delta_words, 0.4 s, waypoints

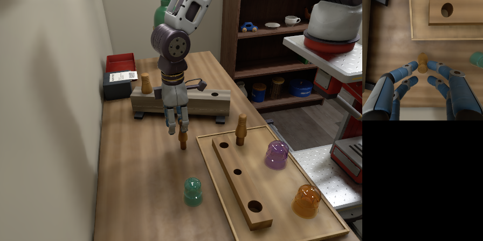R -36 470 620, 0 100 0, 21 0 -98, 18, tips 18 -16 147, 18 17 147, -18 18 147, -18 -18 147. Base. Camera 566, -3 59 81, 100 5 0

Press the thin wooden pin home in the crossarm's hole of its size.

R down 3 near 1 tipaway 0 close 18t500507498i500491498m500491498r500509498 B500501500
